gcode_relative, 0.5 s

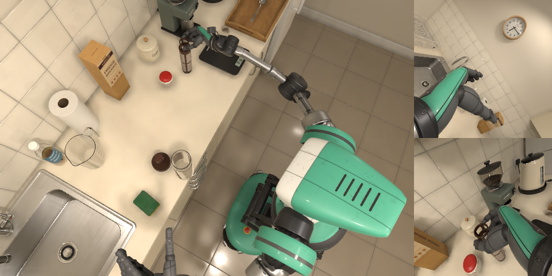R 756 -363 209, 72 48 -50, 56 -83 0, 28, tips 15 16 124, 15 75 125, 6 43 74, -10 40 66, -21 39 59. L 422 360 503, 78 -62 7, -62 -79 1, 96, tips 15 12 123, 21 -106 124, 4 -106 125, -13 -107 122, -28 -104 102. Camera 315 272 1156, 15 -29 -94, -88 -47 1

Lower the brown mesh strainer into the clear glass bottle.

T1 G91 G1 X0.0 Y0.1 Z0.0 A0.0 B0.0 C0.0 S6.6
T1 M100 (thumb) 1.0 12.0 -2.2
T1 M100 (index) 2.0 -11.8 -2.1
T1 M100 (middle) 0.0 0.2 -0.2
T1 M100 (ring) 0.1 -0.5 -0.5
T1 M100 (little) 0.7 -0.2 -0.7
